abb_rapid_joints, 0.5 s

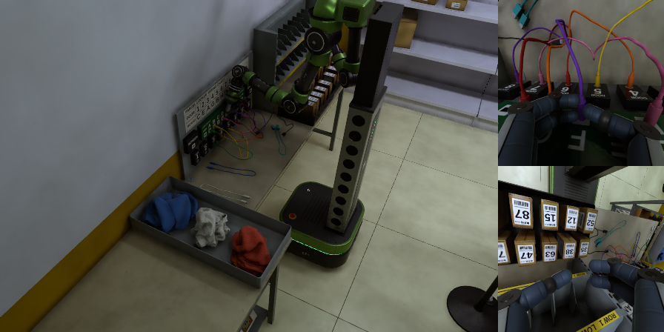R joints 39 -17 143 -1 -108 -138, 299 -322 315, 11 46 -88, -24 87 43, 22, tips 0 -20 130, 12 18 131, -12 19 130. L joints -10 10 93 -32 -98 -90, 546 174 188, 9 -16 -98, 12 98 -15, 2, tips 0 10 127, 12 -10 131, -12 -9 131. Torso joints 760. Base. Camera -424 1809 1490, 35 -66 -67, -88 -48 1
T_ROB_R: MoveAbsJ [38.8,-16.8,142.7,-0.8,-107.5,-137.6], vmax, fine, tool0;
T_ROB_R: g_MoveTo 21.7;
T_ROB_R: Set_thumb [0.0,-20.0,129.5];
T_ROB_R: Set_index [11.5,18.4,130.6];
T_ROB_R: Set_middle [-11.5,19.1,130.4];
T_ROB_L: MoveAbsJ [-10.5,10.1,92.7,-32.2,-98.1,-89.9], vmax, fine, tool0;
T_ROB_L: g_MoveTo 2.5;
T_ROB_L: Set_thumb [0.0,10.2,126.8];
T_ROB_L: Set_index [11.5,-9.9,130.9];
T_ROB_L: Set_middle [-11.5,-8.9,131.3];
Set_torso [759.7];
Set_base [0.0,0.0,0.0];

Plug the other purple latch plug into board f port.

T_ROB_R: g_MoveTo 21.5;
T_ROB_R: Set_thumb [0.0,-20.2,129.6];
T_ROB_R: Set_index [11.5,18.7,130.7];
T_ROB_R: Set_middle [-11.5,19.2,130.5];
T_ROB_L: MoveAbsJ [-10.5,10.2,92.6,-32.2,-98.2,-89.9], vmax, fine, tool0;
T_ROB_L: g_MoveTo 18.0;
T_ROB_L: Set_thumb [0.0,20.0,127.8];
T_ROB_L: Set_index [11.5,-19.5,131.1];
T_ROB_L: Set_middle [-11.5,-20.4,131.4];
Set_base [-0.2,0.0,0.0];
